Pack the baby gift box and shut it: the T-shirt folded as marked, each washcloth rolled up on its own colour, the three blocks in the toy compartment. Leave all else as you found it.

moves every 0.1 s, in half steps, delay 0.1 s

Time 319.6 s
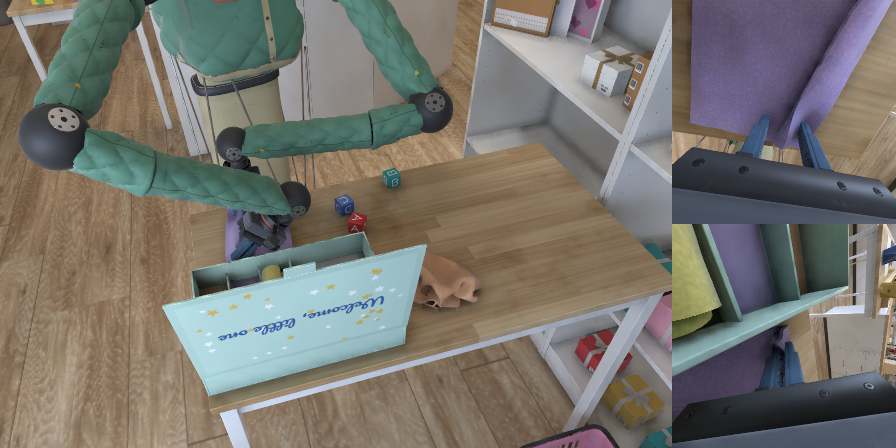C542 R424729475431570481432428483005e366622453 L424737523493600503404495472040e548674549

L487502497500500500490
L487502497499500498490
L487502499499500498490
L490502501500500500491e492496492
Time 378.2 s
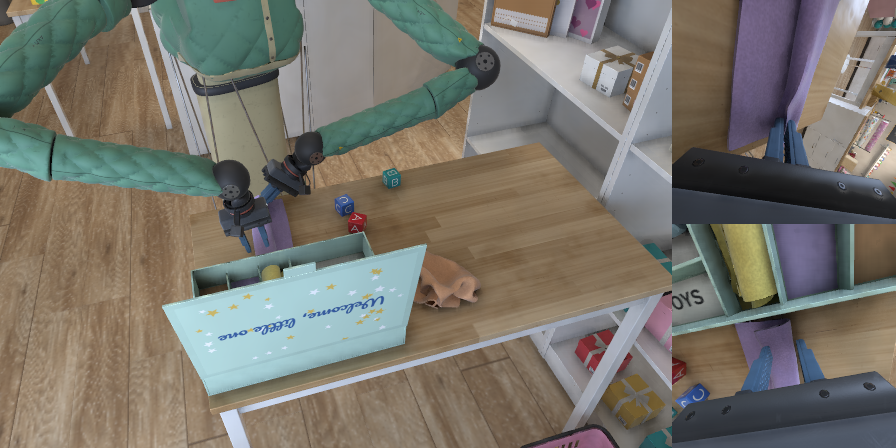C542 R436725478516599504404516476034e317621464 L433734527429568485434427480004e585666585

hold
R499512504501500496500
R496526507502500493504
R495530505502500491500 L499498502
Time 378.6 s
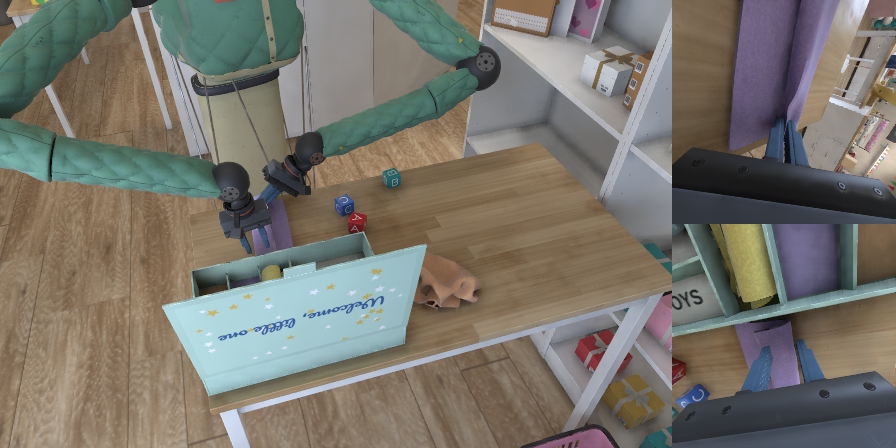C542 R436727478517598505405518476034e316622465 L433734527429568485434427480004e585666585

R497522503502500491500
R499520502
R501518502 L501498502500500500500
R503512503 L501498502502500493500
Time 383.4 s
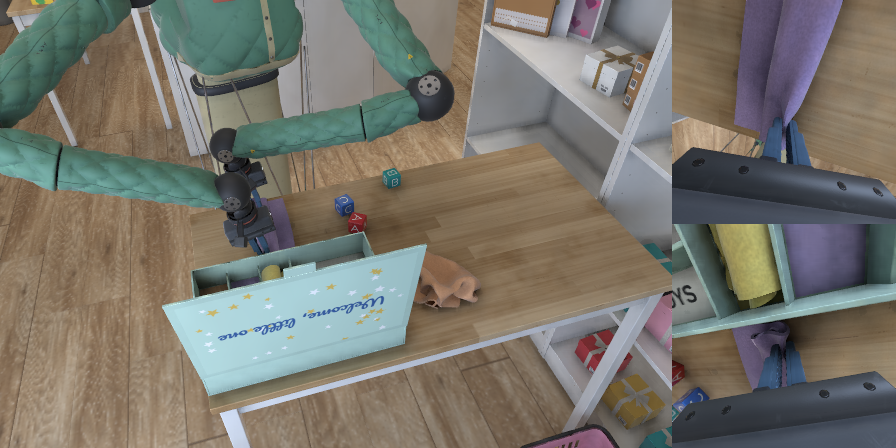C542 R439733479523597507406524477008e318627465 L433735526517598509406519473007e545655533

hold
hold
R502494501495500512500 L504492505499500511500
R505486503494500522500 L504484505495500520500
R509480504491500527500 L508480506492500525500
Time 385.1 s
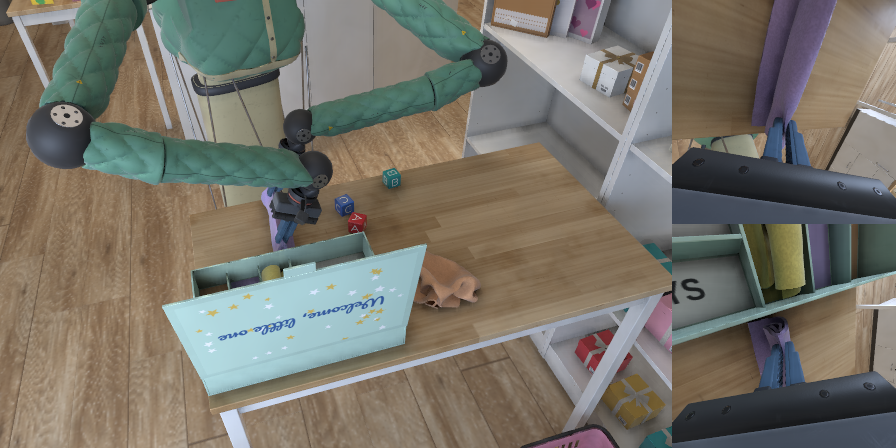C542 R452723483456589488414455479006e369622453 L444728529453588492415453475006e584656574

R519516507492500529500 L519518507492500529500
R516522506492498529500 L517522508492500529500e532496562
R512524505491498527500 L514522506493498527500e526492547
R507516504494500516500 L507514504495498518500e513494525
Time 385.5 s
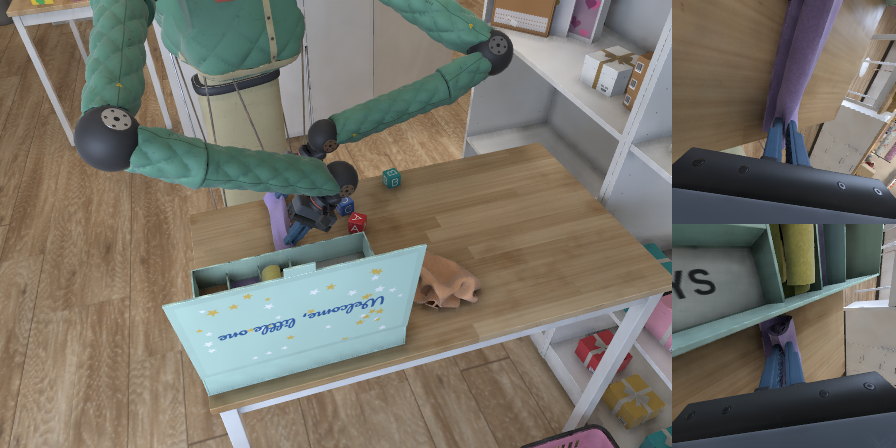C542 R457727484438577484426436481005e388626455 L448732530436575487427434479006e592657590

L501506504e505494505
Le500494494
hold
hold
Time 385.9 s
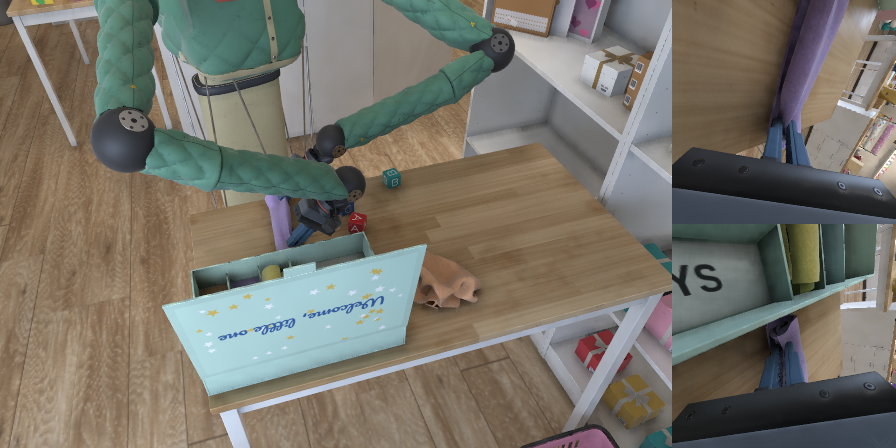C542 R458728485435574483428432483005e393628457 L449733530432572485431430479006e594657594

R498502501503500487500
R498504501507500473500 L499498502
R496502499509500466500
R496502499509500464514
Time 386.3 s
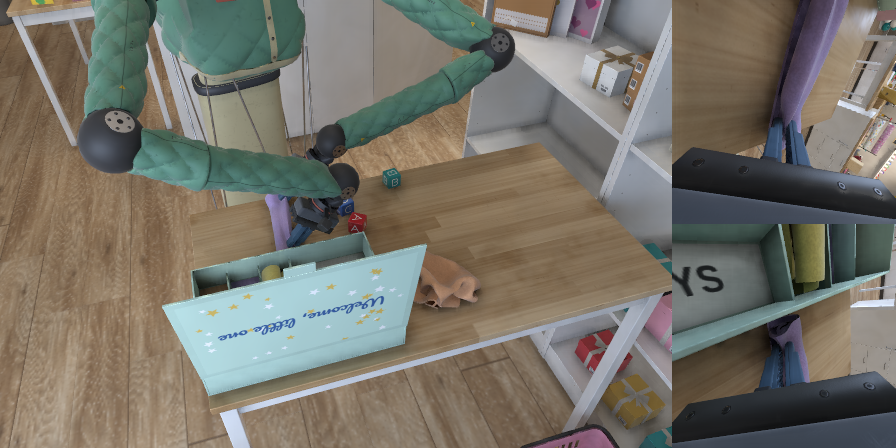C542 R457729484444581485421442481005e388627456 L449733530432572485431430479006e594657594

R498504499511500464500
R500506500511498464507e433502498
R502504501509500464500
R505500503509500464508
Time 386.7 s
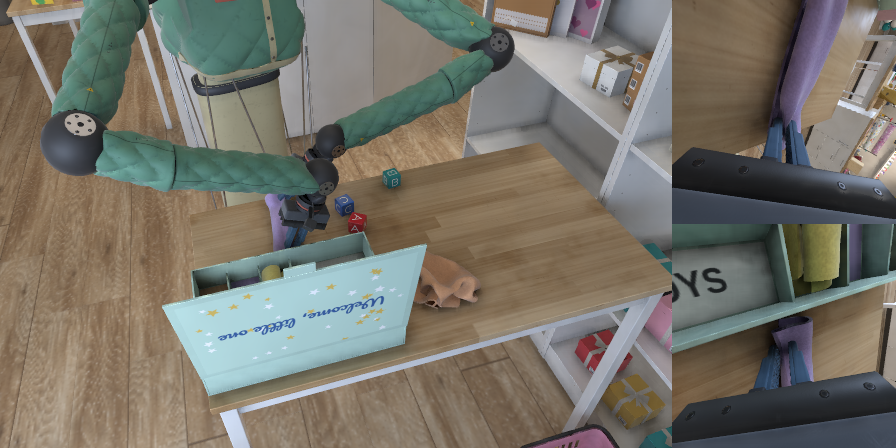C542 R457730484466594491409465477013e373627454 L449733530432572485431430479006e594657594

R505500505509500464500
R507500504509500466519
R509500504507500473500
R507498504507500479504
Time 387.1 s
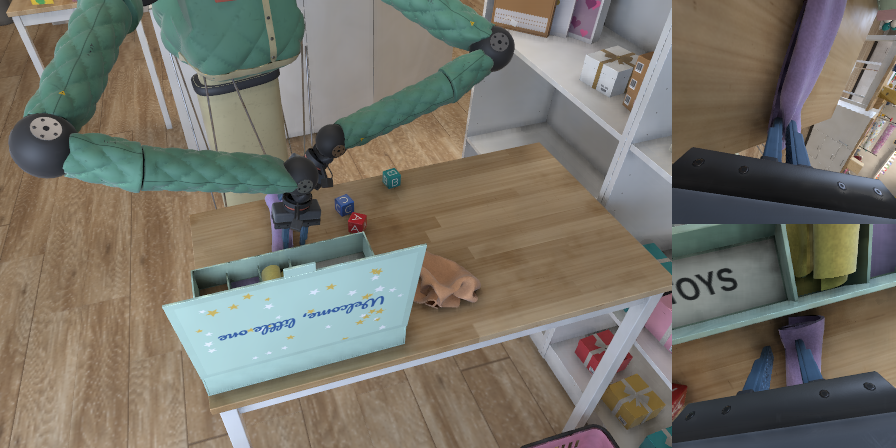C542 R458731484490599497403489476032e357628455 L449733530432572485431430479006e594657594

R505484503
R502470499501500496504
R502468499e499484496
R498472501499500498512e499484496
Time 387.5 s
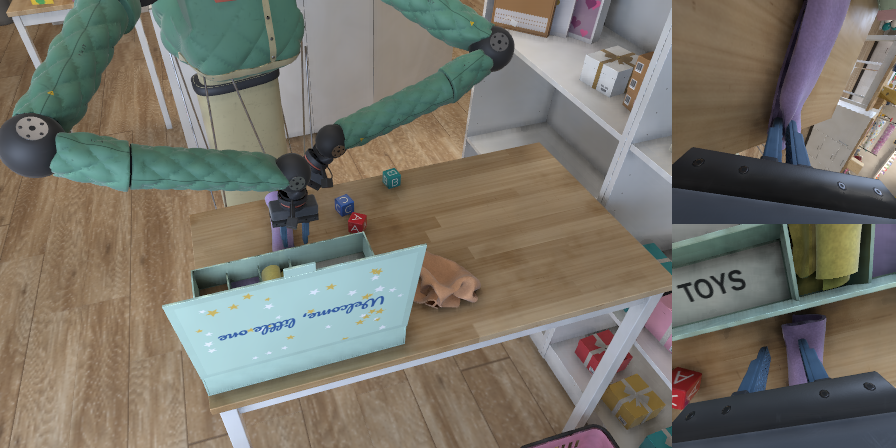C542 R459727484497600500403497476040e352628456 L449733530432572485431430479006e594657594

R495480504497500497500
R490486507494500493512
R484488509492498494500
R476490511492500494512
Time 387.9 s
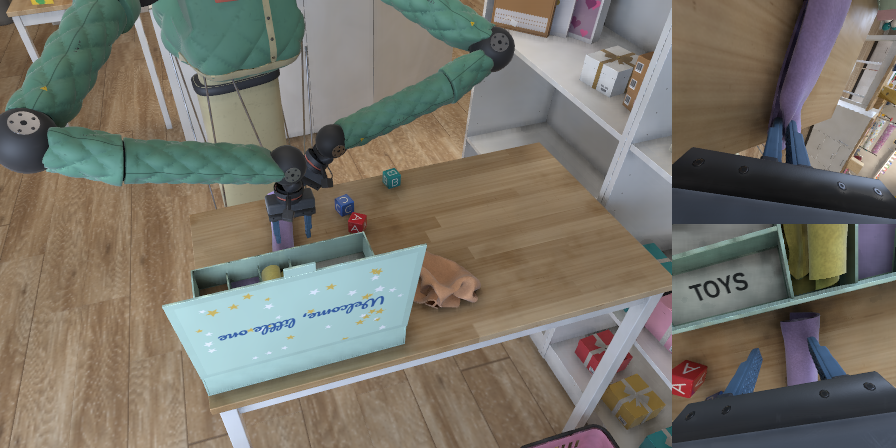C542 R457724485500600497403499476064e349625456 L449733530432572485431430479006e594657594

R470490512492500492500
R469492515493500491500
R480496510
R493498504498500501500
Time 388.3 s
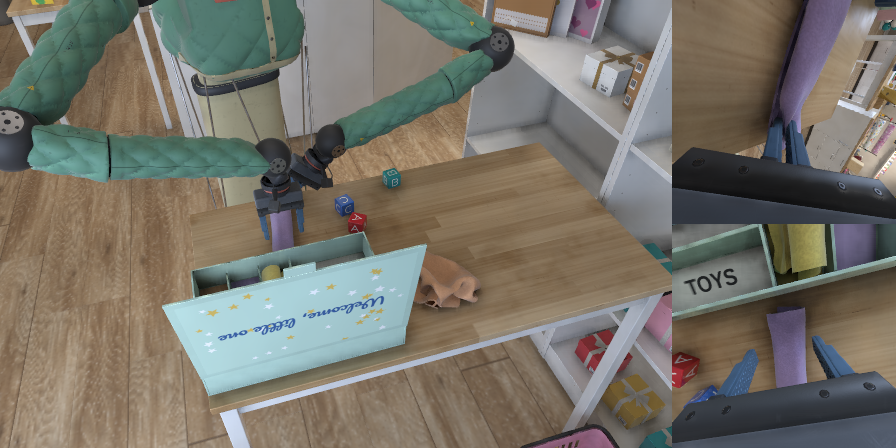C542 R451723488505599491403503476076e342625457 L449733530432572485431430479006e594657594

hold
hold
hold
hold
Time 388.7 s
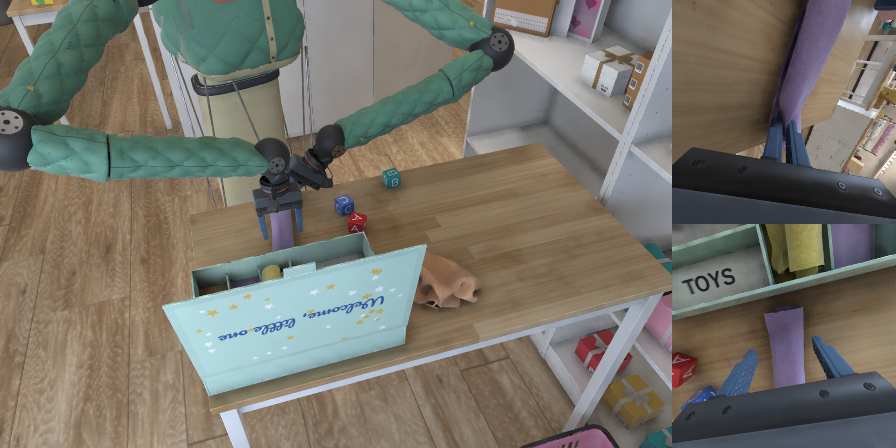C542 R451723488504599491403502476076e341625457 L449733530432572485431430479006e594657594

hold
R497496503
hold
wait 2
R498508501500504500500 L497500503504500486500
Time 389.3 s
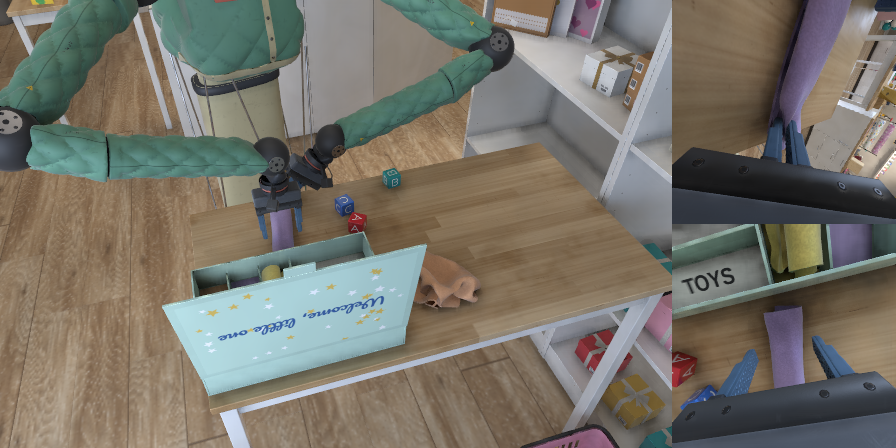C542 R451722488504599491403502476076e341625457 L449733530432572485431430479006e594657594

R496516501500508500500 L497502503508500471500
R494520502500508500500 L496502501509502466500
R494518502499508498500e505512503 L498504501509500466500
R497518503499510498500e507512502 L499504502511500466500
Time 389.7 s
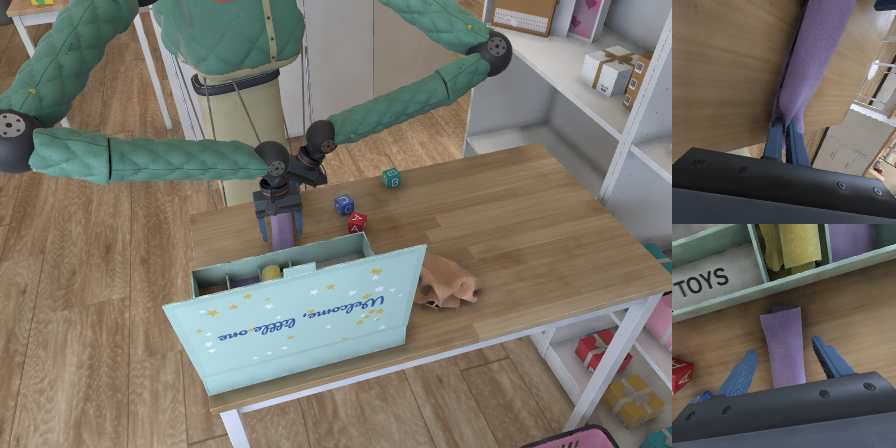C542 R451726488504599491402502480076e341628458 L449734531444582489421443477006e591658587

R497516503500510500500 L501502502511500464505
R499514502 L502504501509500464500
R501512502 L504504501509500464516
R501512502 L507504504509500466500e462486430
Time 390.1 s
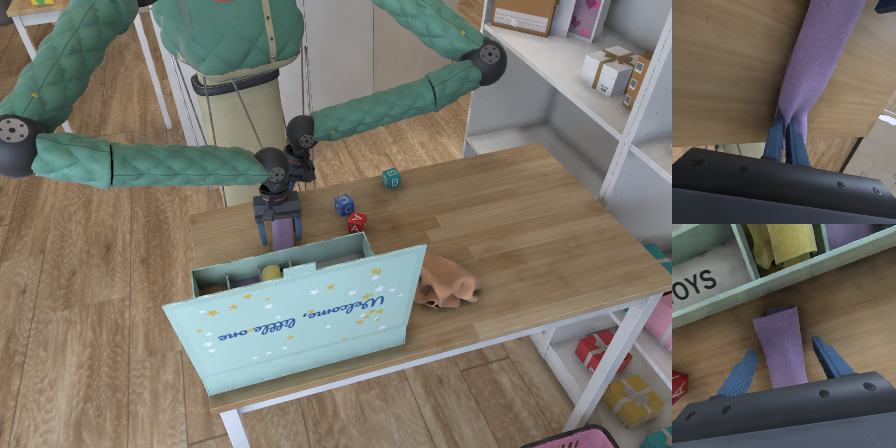C542 R450730488504599491401502486076e341630458 L449734531467594495409467474012e584657573

R500510500 L510502506510500468509
R498508501 L512502505509500473500
R499508502 L509496504507500479504
L505484505503500487500
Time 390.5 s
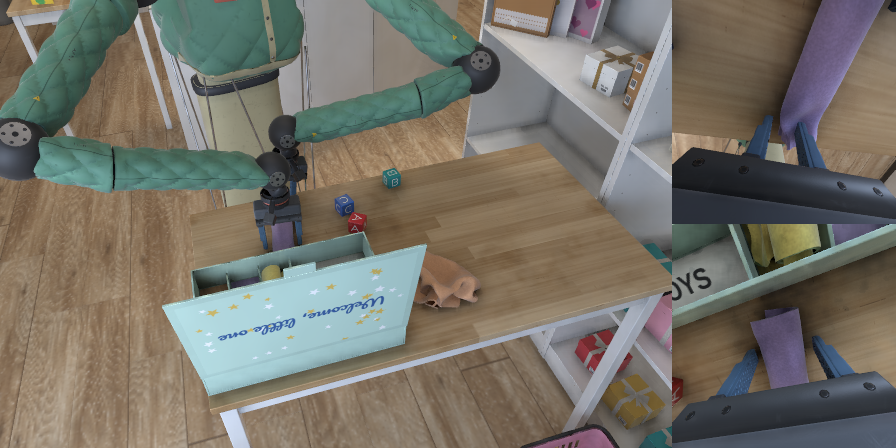C542 R450732488504599491401503486076e341631459 L451735531488599502405489472032e576654561

L501472504501500496504
L501470502
L501472502500500500512
L498480499497504497500
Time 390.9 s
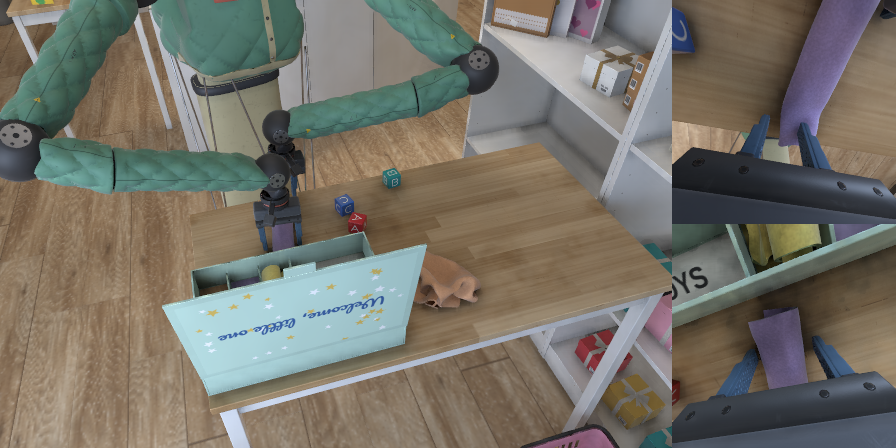C542 R450733488504599491401502486076e341632459 L452730531494600503404495472040e575652557

L495484495492508494512e490482478
L491486490492510494500
L488488487492508494512
L486492481492508494500
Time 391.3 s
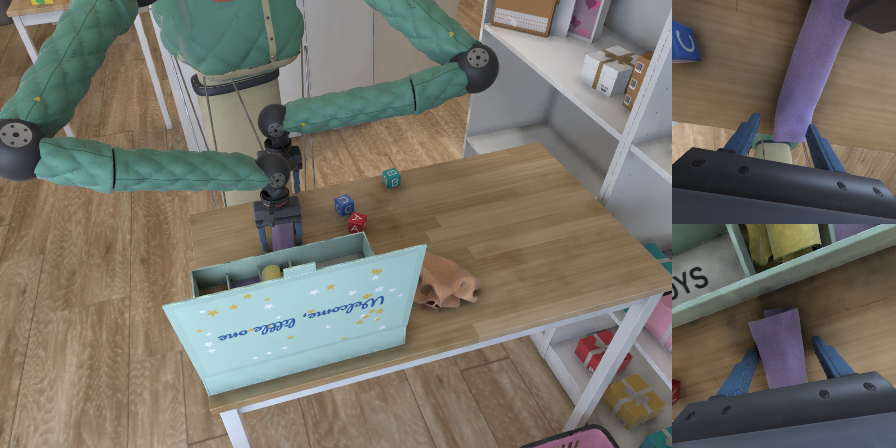C542 R450733488504599491401502486076e341632459 L451727529497600499403497477073e572649552

L486494481492508494500
L490496488495506495500
hold
hold
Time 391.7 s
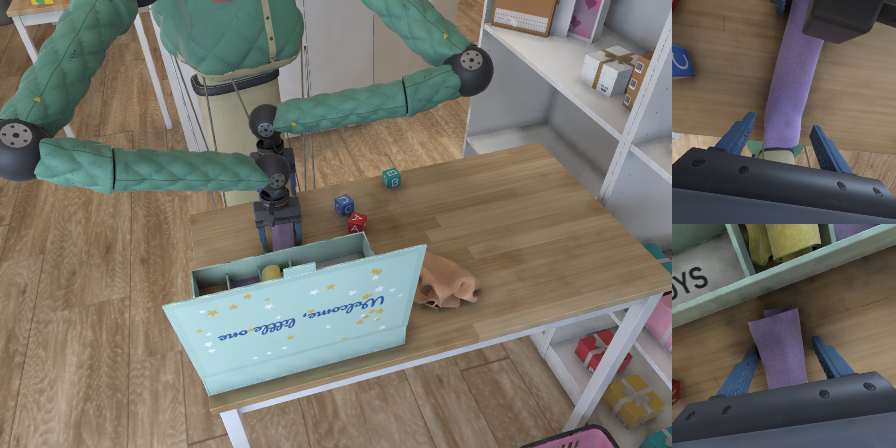C542 R450733488504599491401503486076e342632459 L448726526501600494402500482076e569648548

hold
hold
hold
R503498503 L499498502
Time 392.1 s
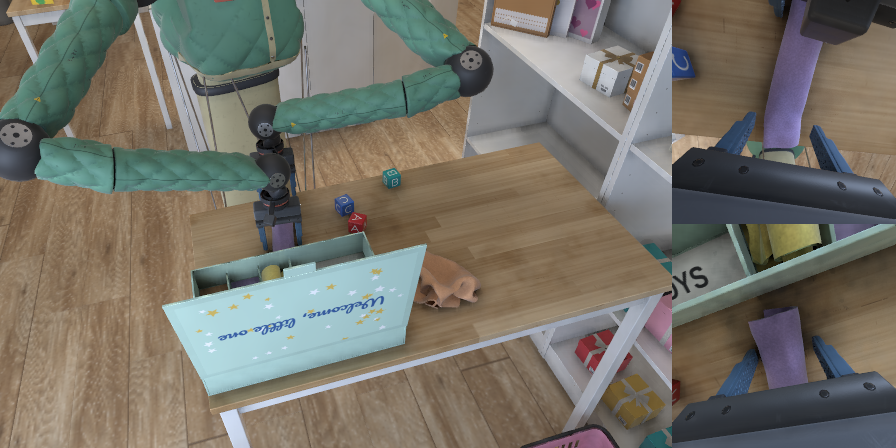C542 R450733488504599491401502486076e342632459 L449726526501600494402500482076e569648548

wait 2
L501498502
hold
L501500502
L501514504
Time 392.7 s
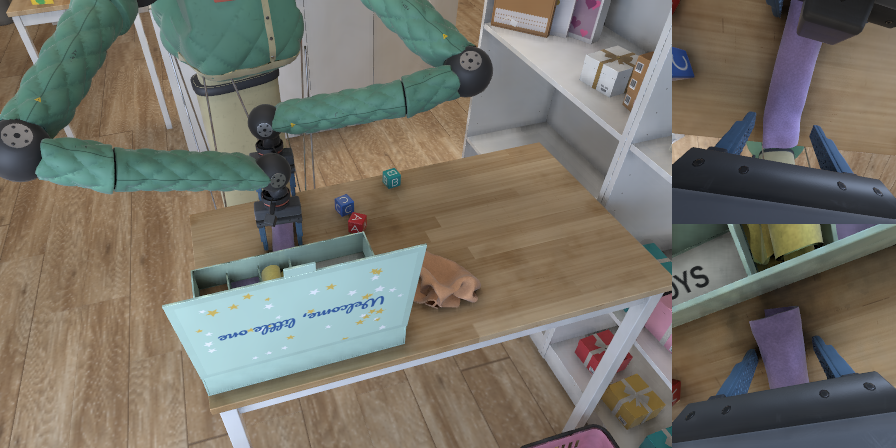C542 R450733488504599491401502486076e342632459 L448726525501600494402500482076e568648548

L502528506500498500500
R501498502 L503530503e500512506
L502526501500498500500e501508504
R501500502 L501522504e500510506
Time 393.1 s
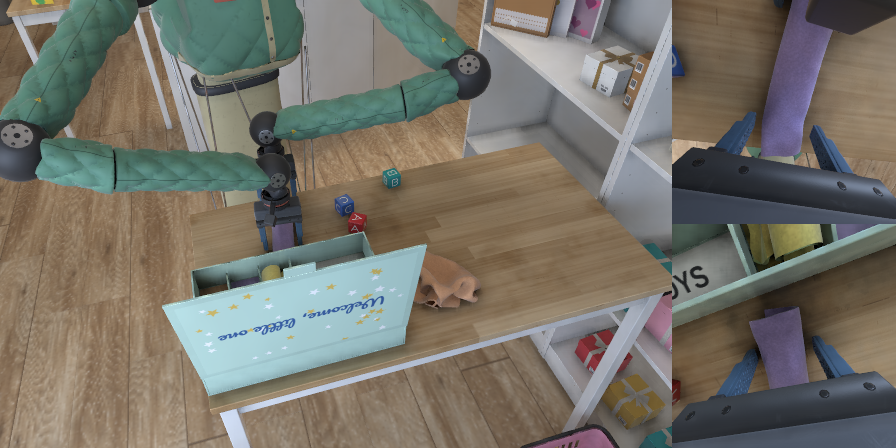C542 R450733488504599491401502486076e342632459 L449732526501600494402500481076e568651549

R501502502 L501522504e500510506
R501502504 L501520504e500510506
R499502504 L501518502e499508504
L501510502e501502502
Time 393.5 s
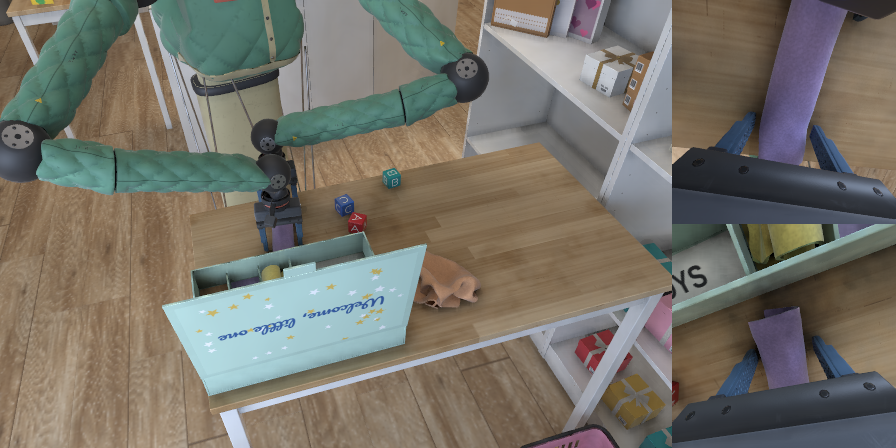C542 R450734488504599491401502486076e342633459 L449737526501600494402500481076e567654550

hold
hold
R501498502500500500489 L501496502498500501489
R503498503
L501498502
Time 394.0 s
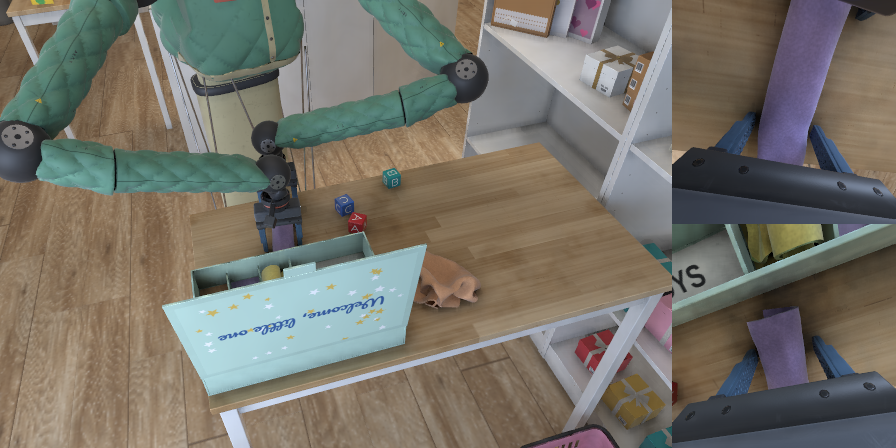C542 R450735488504599491401503486074e342633459 L449738526501600494402500481076e567654550

hold
R501496502500500500489 L501498502500500500489
hold
R501498504
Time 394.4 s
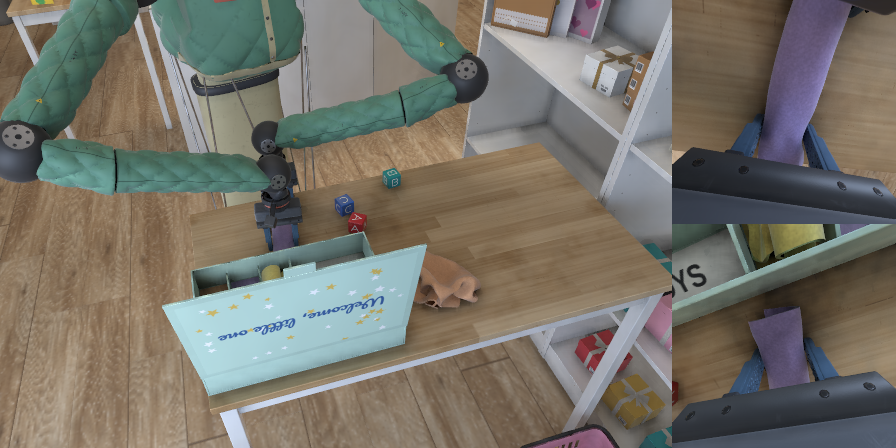C542 R450734488504599491401503486054e342633459 L449738526501600494402500481054e567654550

hold
hold
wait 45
R501498502498500501490 L499498502500500500490
R501496502498500501490 L499498502500500500490
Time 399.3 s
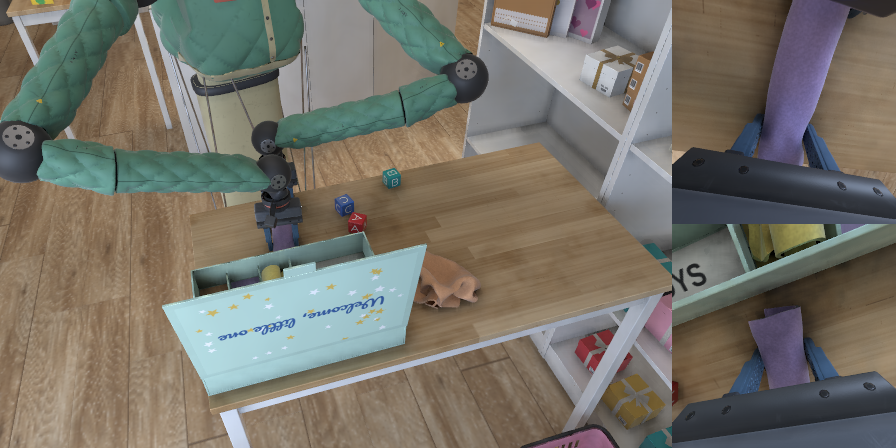C542 R450735488504599491401503486054e342633459 L449738526501600494402500481054e567654550

R501496502500500500490 L501498502500500500490
R501496502500500500495 L501498504500500500497
hold
hold
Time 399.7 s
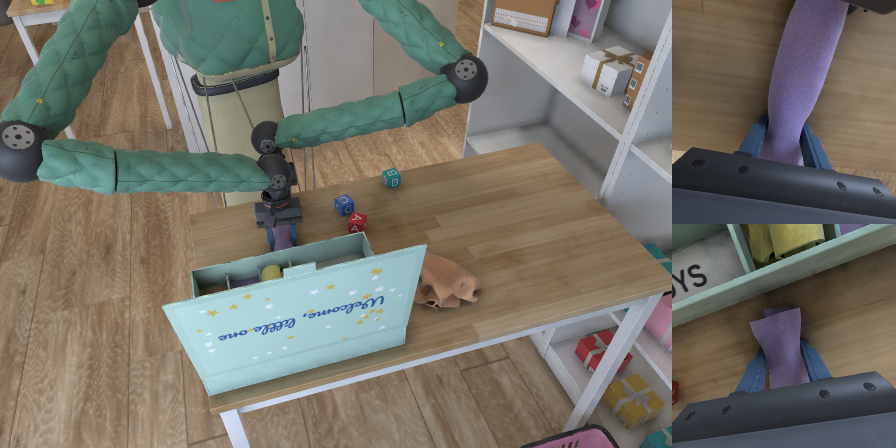C542 R450734488504599490401503486041e342633459 L448738526501600494402500481041e567654550

R501498502500500500490 L501496502500500500490
hold
hold
hold
R501498504500500500490 L499498502500500500490
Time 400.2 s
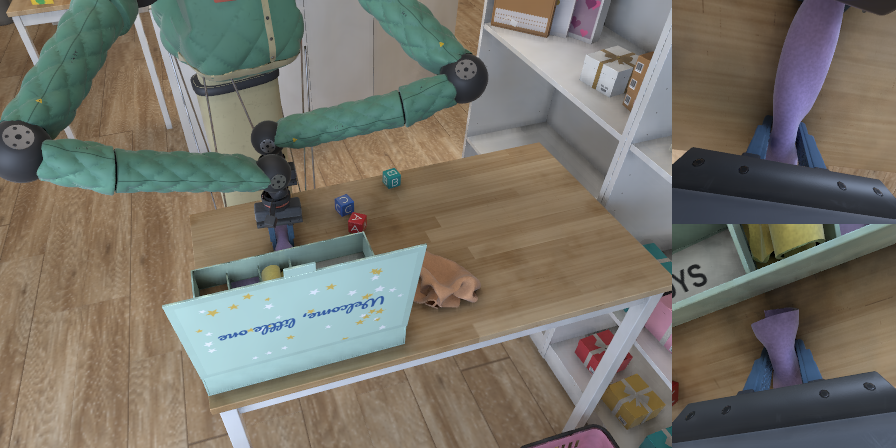C542 R450734488504599491401503486031e342633459 L448738526501600494402500481031e567654550

L501498502500500500490
R501498502500500500497 L501500502500500500495
hold
hold
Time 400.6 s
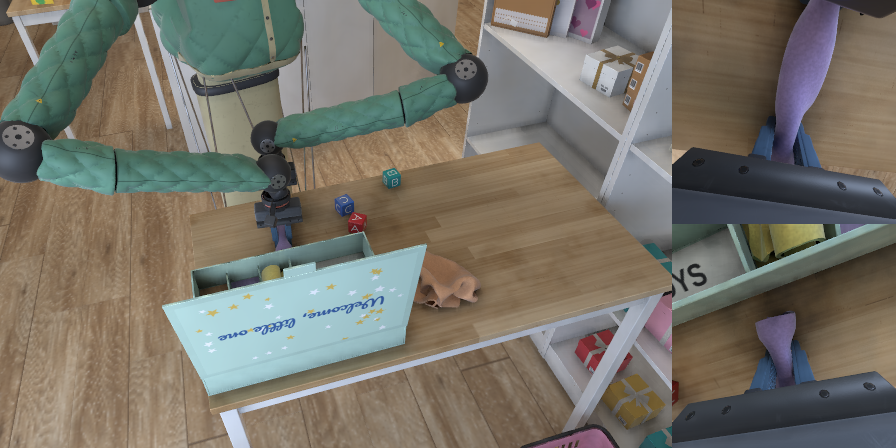C542 R450734488504599491401503486020e342633459 L448738526501600494402500481023e567654550

hold
hold
hold
R501498502498500501495
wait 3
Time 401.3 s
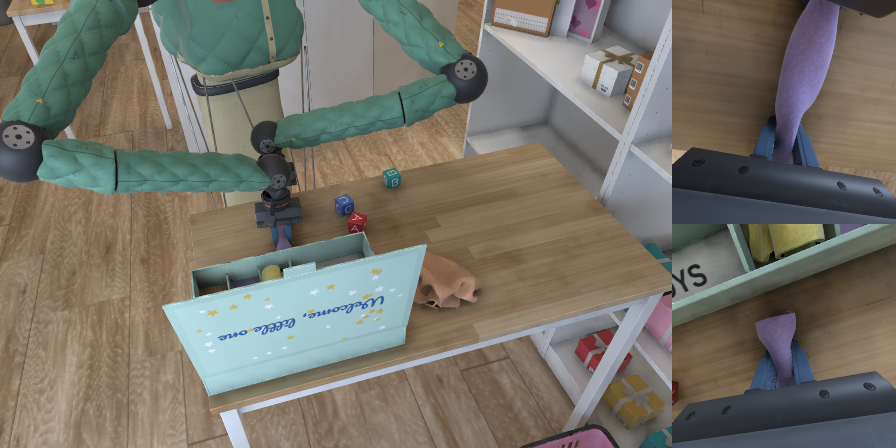C542 R450734488504599490401503486020e342633459 L448738526501600494402500481021e567654550

hold
hold
R501494502 L501496504
R501488502500500500496 L501492504
R501480502500500500509 L501484502
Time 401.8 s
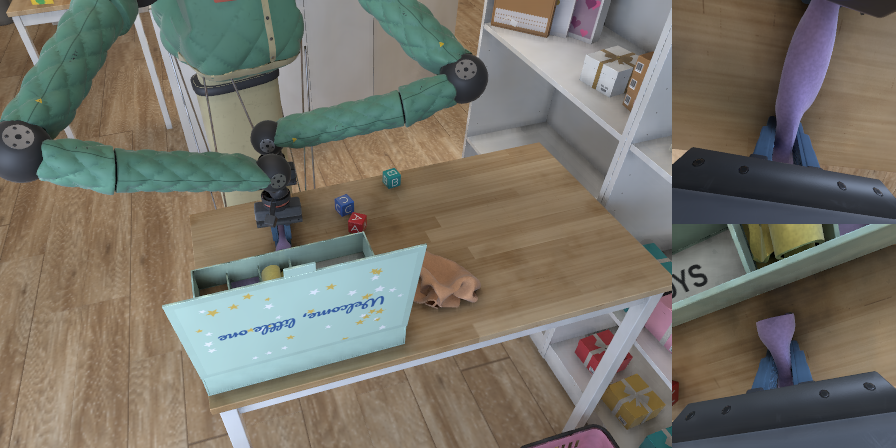C542 R450734488504599490401503486016e342633459 L448737526501600494402500481021e567654550

R501474502e505484495 L501474502498500501500
R501464502498498501500 L501464502498498501496
R501458502 L501458502498498499508
R500452500498498499500 L501454502e506476490
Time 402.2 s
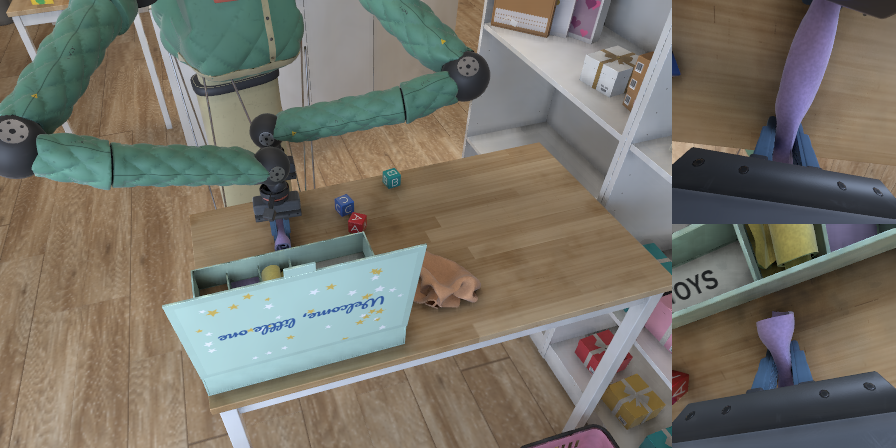C542 R450728488504599490401502485018e341630458 L448731525501600493402500480020e568652549

R499450498496498499500 L500452500498500501490e507470490
R499452496 L499452496496498501508
R499456496498498501500 L499456498
R500468500 L499466498498500499500
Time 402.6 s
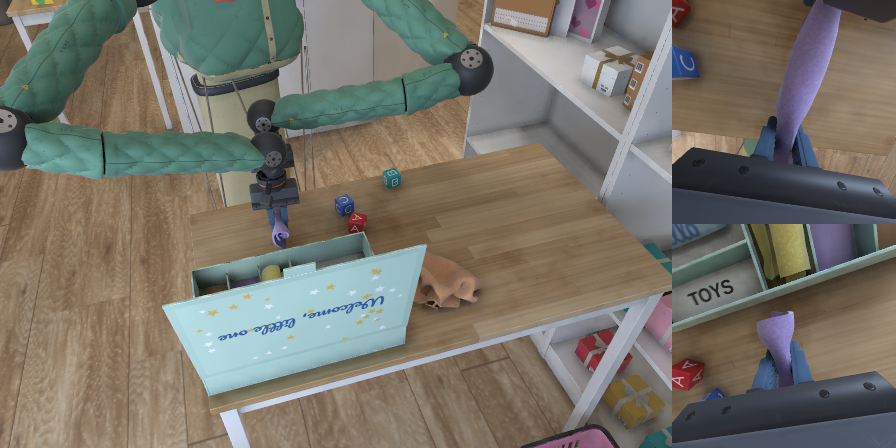C542 R450718487505599488401503484018e339624458 L448722525501600491402499479021e569647547

R501482502498498501500
hold
hold
hold
hold
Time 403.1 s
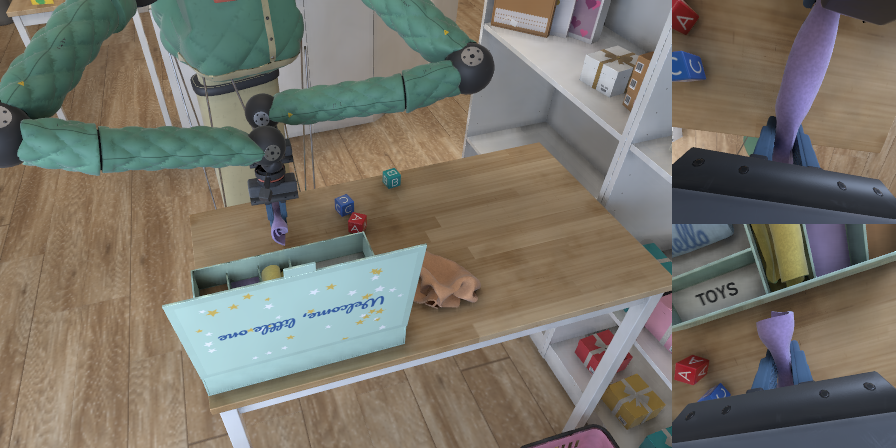C542 R450715487505599487402503482018e339622457 L448719524502600490402500479021e569645546

hold
R500486492e501488498 L498484494
R498472480498498501500e497476497 L495472481498498501500
R495466468e485474498 L491468467
R494466458498498499500e482476501 L490470455498498499500
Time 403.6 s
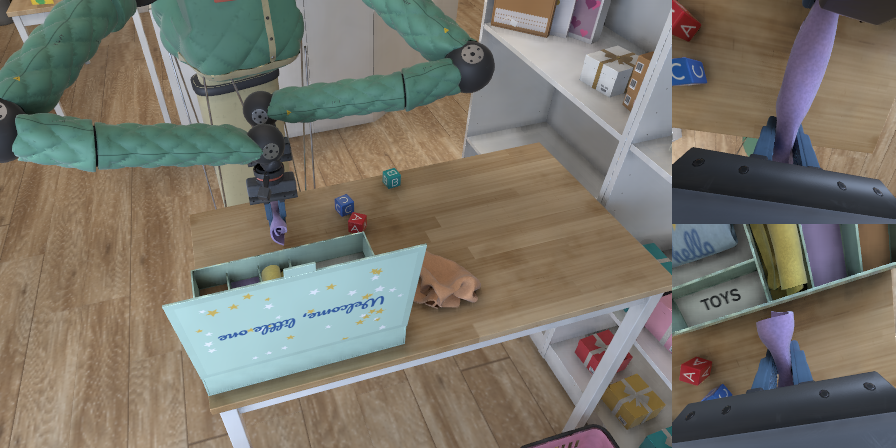C542 R449712484505599486402502481018e338620457 L447715521502599490402500478021e568644545

R494470448498498499500e480476502 L488472443498498499500
R494474441498498499500e482474501 L489476439498498499500
R494480441498498501500e486484502 L488482441496496501500
R492484440496498501500e484486502 L488486441
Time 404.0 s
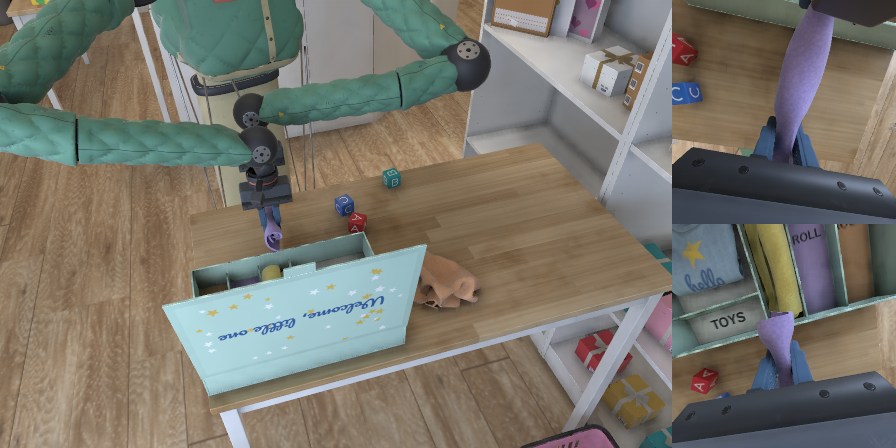C542 R448706471506599485402503480017e333614457 L444710508503599489403500477021e564640539

R491490438496498499500e487492504 L487492437496498499500
R491496430496498499500e488494503 L485496432
R489500424e490496503 L485498423496498499500
R488498420496498499500e492494502 L486496419
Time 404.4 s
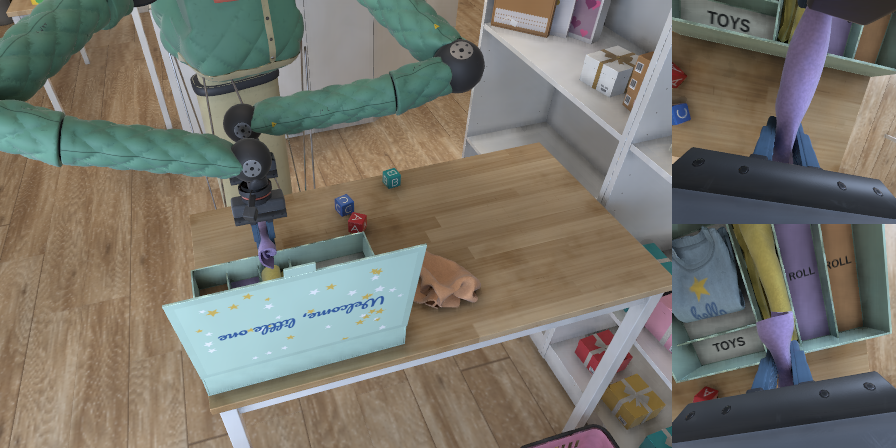C542 R446705457506598483402503479018e328611458 L441709493503599487403500475021e559638534

R489498416e496496501 L488496414496498499500
R491496415496498499500e504496499 L491496415496498499500
R493494415496496499500 L491496417496496499500
R494494421 L491494424
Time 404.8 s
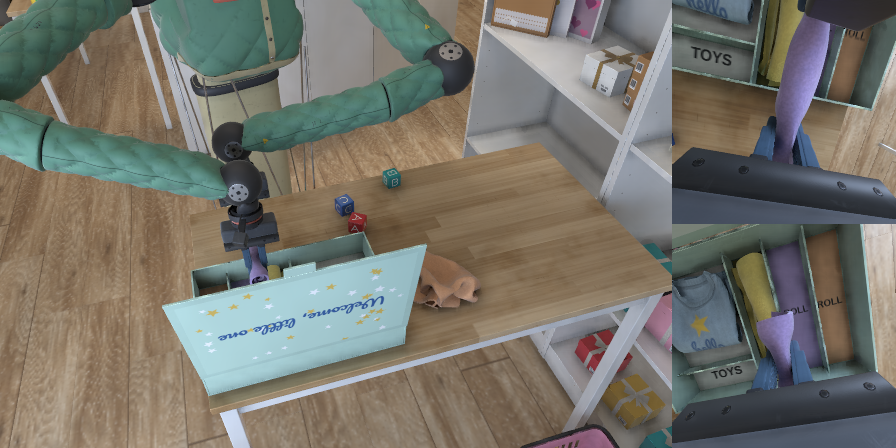C542 R443705438507598481403503477017e326609459 L439709474504599485404500474021e553636529

R493496431498498499500 L493494431496498501500e467494478
R496496441496498499500 L493494438496498501500
R497500451 L494498448
R501506458 L496504457
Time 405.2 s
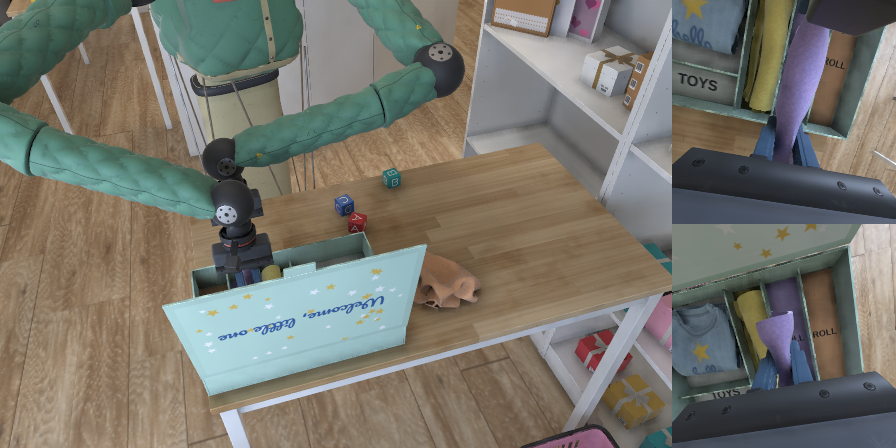C542 R442706423508598480403503475017e325608459 L437709459505598483404500472021e546634524

R502512464 L498512463
R503518466e527514492 L500520465
R503524472e529514492 L500524471
R502524479 L502524479
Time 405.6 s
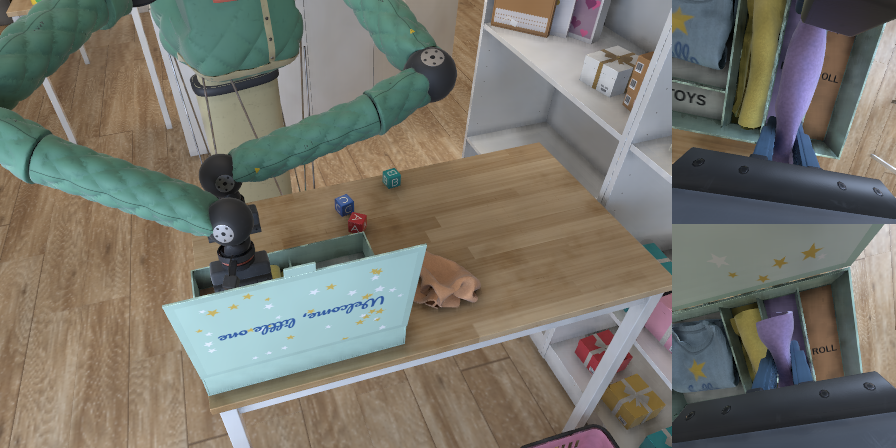C542 R442710414508598479403503475017e328609458 L436713450505598483404500472021e542635522

R501514489 L501514489
hold
L501496504
hold
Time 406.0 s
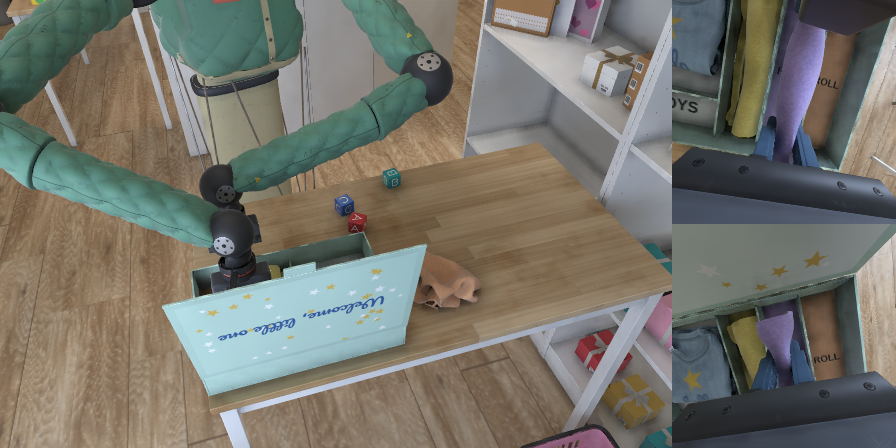C542 R442713412508597479403503475017e330611458 L436716448505598483404500472021e540637522

R501498504
hold
hold
R503498503
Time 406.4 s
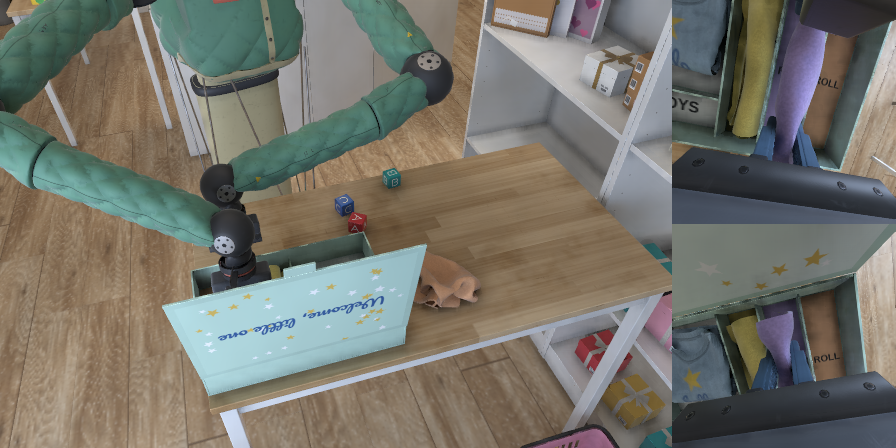C542 R442713412508597479403503475017e330611458 L436716448505598483404500472021e540637522

hold
hold
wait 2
R498512501 L498512501e486506496
R498528499 L496528499
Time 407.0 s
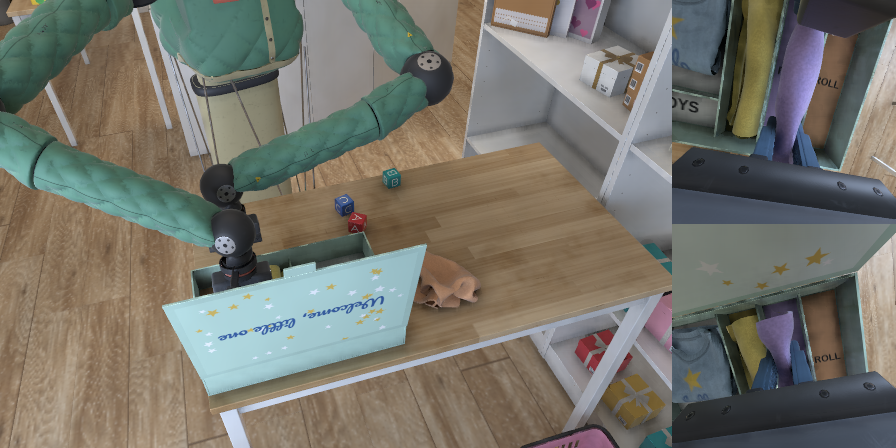C542 R443713412508597479403503475017e330611458 L436716448505598483404500472021e540637522

R498534499 L498534499
R500532500 L499532502
R501530502 L499528502
R502528506 L501526502
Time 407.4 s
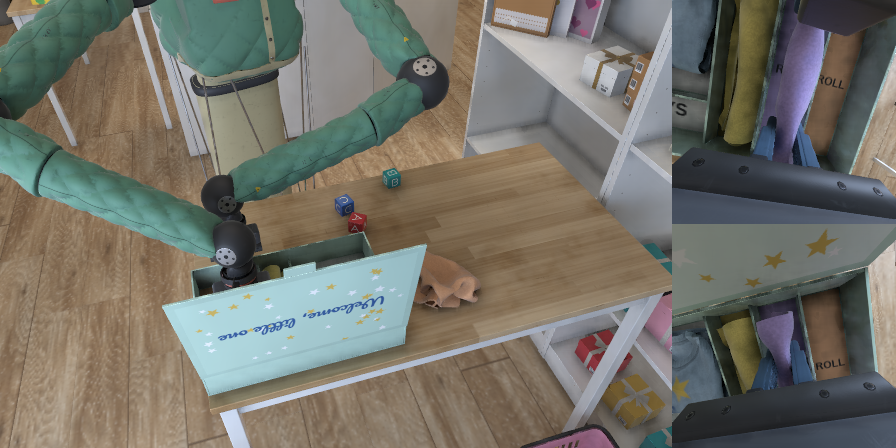C542 R442720411508597479403503475017e331615458 L436723447505598483404500472021e538641522

R501526504 L501528504
R501526502 L499528504e483516499
R499524502 L499526502
R499522502 L501522502
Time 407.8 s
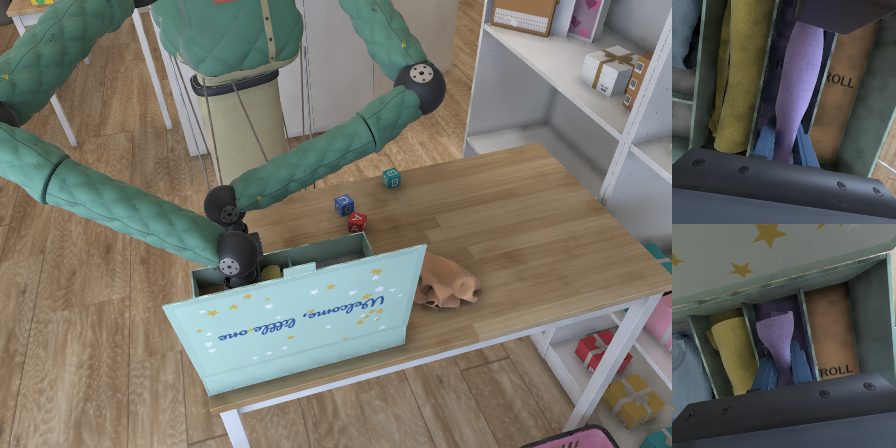C542 R442728411508597479403503475017e333619458 L435731447505598483404500472021e536644523

R501522502 L501524504
R501518504e524512495 L503520503
R501510504e520510497 L501512504
hold
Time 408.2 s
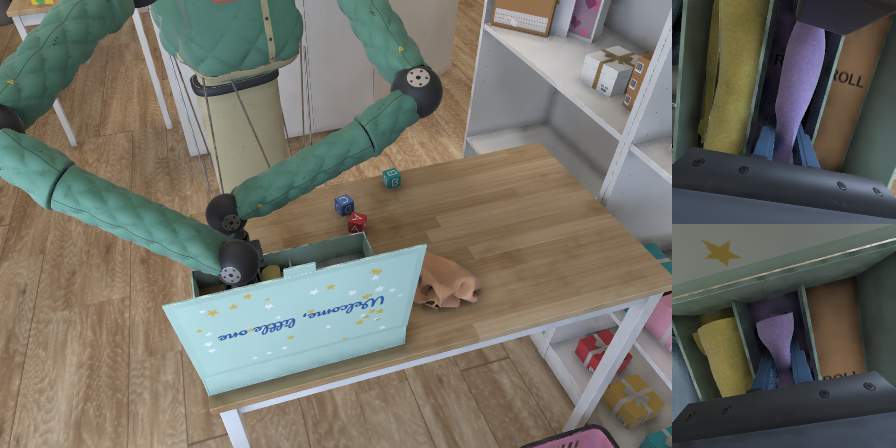C542 R442732411508597479403503475018e334620458 L435735447505598483404500472021e535646523

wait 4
R501496502
hold
hold
hold
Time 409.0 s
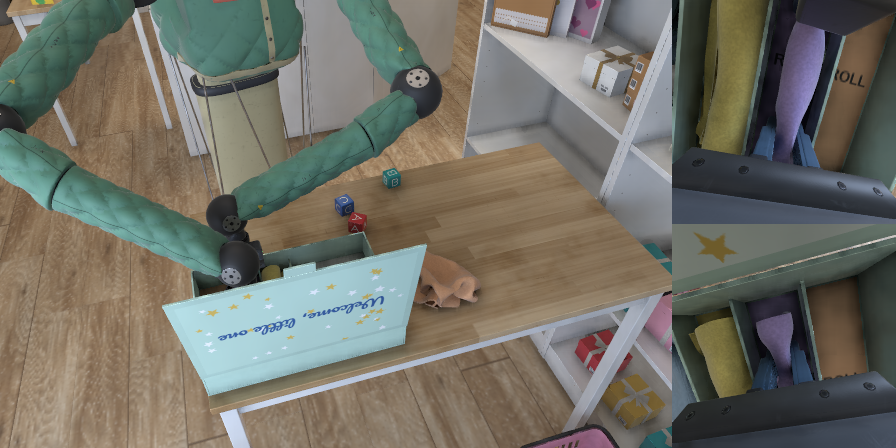C542 R442732411508597479403503475018e335621458 L435736447504598483404499472021e535647523

R501496502500500500516 L503500503499500498515
R501494502500500500522 L503498503499500498518
R501492502 L501496502
R501488504500500500506 L501490502500500500506
R501486504 L501484502
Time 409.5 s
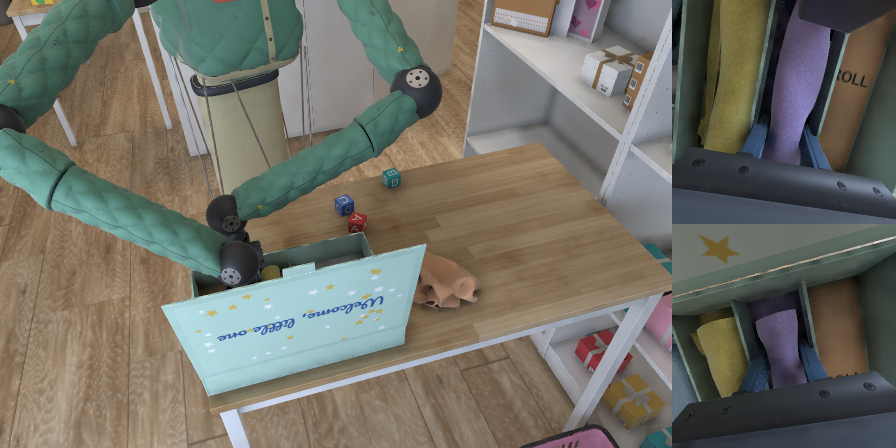C542 R442732411508598479403503475042e334620458 L436736447505598483404500472042e535646523

R501482502 L501482504
R501476504 L501480504
R501474504 L501478504
R501472504 L501476504
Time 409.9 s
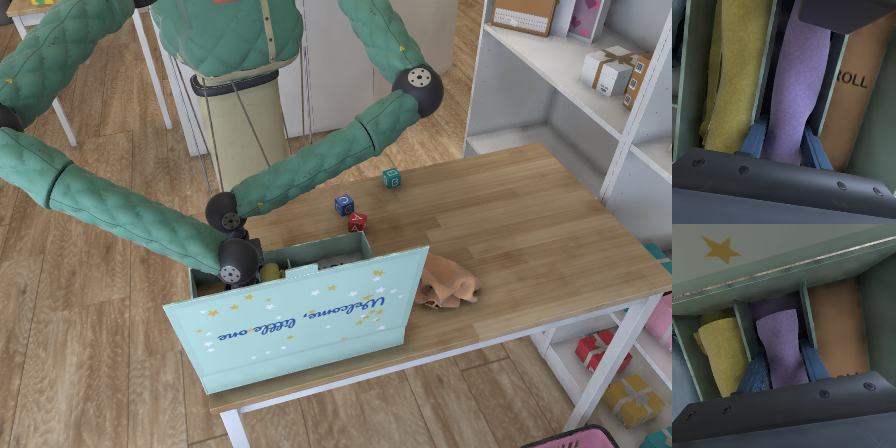C542 R442730411508598479403502475042e334619458 L435733447504598483404499472042e536646523

R501470504 L501474504
R499470502 L501470504
R499470502500500500505 L501466502500500500508e498484492
R499466504 L499460504e500482492
